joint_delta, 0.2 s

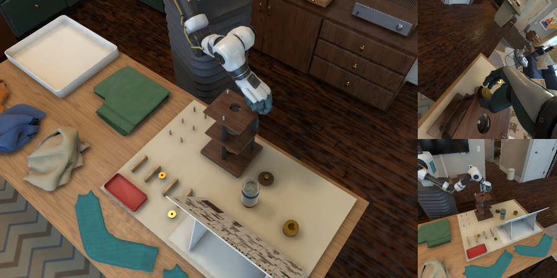R joints 47 1 86 16 -99 -19, 614 -191 287, 0 -1 -100, 90 43 -1, 30, tips 15 24 124, 24 69 125, 6 69 125, -10 40 63, -22 40 57. Torso joints 417. Base. Camera 1193 -683 1199, -50 27 -83, 51 86 -3

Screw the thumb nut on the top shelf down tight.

R561556398703448280501t500500500i500500500m500500500r500500501l500500502 B500500500
